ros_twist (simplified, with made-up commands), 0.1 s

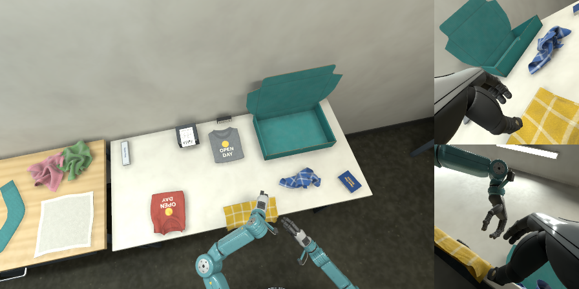R 560 -76 27, 81 50 -31, 27 16 95, 62, tips 15 8 124, 21 85 126, 4 86 125. L 668 19 93, 18 -9 -98, -89 41 -19, 40, tips 15 -19 124, 21 -74 125, 4 -74 125. Base. Camera 441 221 1344, 43 -3 -90, -18 -98 -5

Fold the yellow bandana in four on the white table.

right_twist: {linear: {x: 0.000, y: 0.000, z: 0.000}, angular: {x: 0.00, y: 0.00, z: 0.00}}
right_gripper: {position: 0.062}
right_thumb: {thumb_x: 0.000, thumb_y: 0.000, thumb_z: 0.000}
right_index: {index_x: 0.000, index_y: 0.000, index_z: 0.000}
right_middle: {middle_x: 0.000, middle_y: 0.000, middle_z: 0.000}
left_twist: {linear: {x: 0.059, y: -0.156, z: -0.076}, angular: {x: 0.15, y: 0.42, z: 0.02}}
left_gripper: {position: 0.040}
left_thumb: {thumb_x: 0.000, thumb_y: 0.000, thumb_z: 0.000}
left_index: {index_x: 0.000, index_y: 0.000, index_z: 0.000}
left_middle: {middle_x: 0.000, middle_y: 0.000, middle_z: 0.000}
cmd_vel: {linear: {x: 0.000, y: 0.000}, angular: {z: 0.00}}
